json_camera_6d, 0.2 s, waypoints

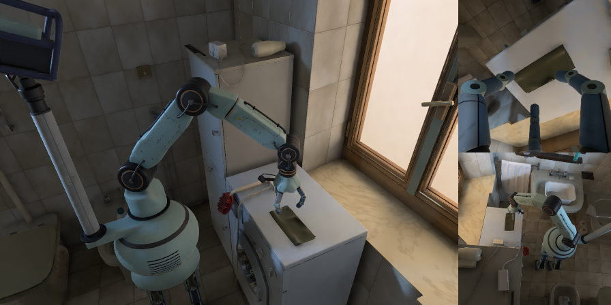R 213 194 1105, 6 83 56, 63 -47 62, 77, tips 0 -46 147, 41 23 147, -41 24 147. Camera 940, -6 -82 -56
{"arm": {"position": [0.213, 0.194, 1.105], "rotation": [-0.776, -0.312, 0.548, 0.627, -0.471, 0.621], "gripper": 0.077, "thumb": [0.000, -0.046, 0.147], "index": [0.041, 0.023, 0.147], "middle": [-0.041, 0.024, 0.147]}}

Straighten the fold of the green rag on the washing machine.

{"arm": {"position": [0.220, 0.203, 1.107], "rotation": [-0.706, -0.360, 0.609, 0.705, -0.435, 0.560], "gripper": 0.057, "thumb": [0.000, -0.034, 0.147], "index": [0.030, 0.017, 0.147], "middle": [-0.031, 0.018, 0.147]}}
